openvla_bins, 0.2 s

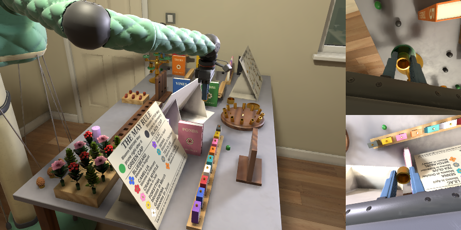R 136 -83 1121, 0 88 47, -29 45 -85, 27. L -84 -473 2130, -1 88 47, 73 33 -60, 26. Base. Camera 750, 0 -88 -47

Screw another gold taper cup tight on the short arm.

128 128 128 128 128 128 38 128 128 128 128 144 136 39 128 128 128
